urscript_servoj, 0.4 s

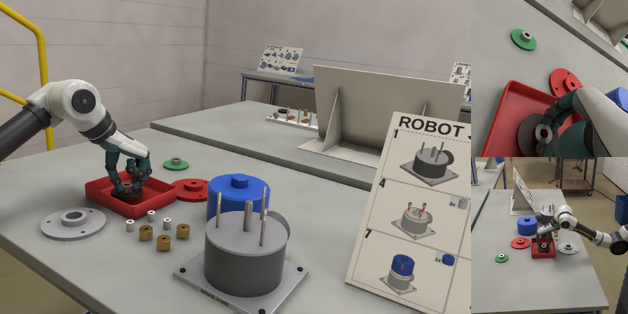R joints 27 3 96 -6 -85 14, 564 -277 38, 0 0 -100, 96 -27 0, 17, tips 14 29 124, 24 64 125, 6 60 124, -10 43 56, -22 42 51. Torso joints 335. Base. Camera 79 -900 387, 77 54 -33, 60 -80 8
servoj([0.4753, 0.0601, 1.6728, -0.1025, -1.4792, 0.2393])
rq_move(209)
set_thumb([0.014, 0.029, 0.124])
set_index([0.024, 0.064, 0.125])
set_middle([0.006, 0.060, 0.124])
set_ring([-0.010, 0.043, 0.056])
set_little([-0.022, 0.042, 0.051])
set_torso([0.335])
set_base([0.000, 0.000, 0.0000])

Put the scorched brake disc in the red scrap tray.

servoj([0.4710, 0.0651, 1.6666, -0.0980, -1.4682, 0.2418])
rq_move(249)
set_thumb([0.018, 0.047, 0.119])
set_index([0.022, 0.052, 0.121])
set_middle([0.006, 0.056, 0.122])
set_little([-0.021, 0.041, 0.052])
set_base([0.000, 0.000, -0.0005])
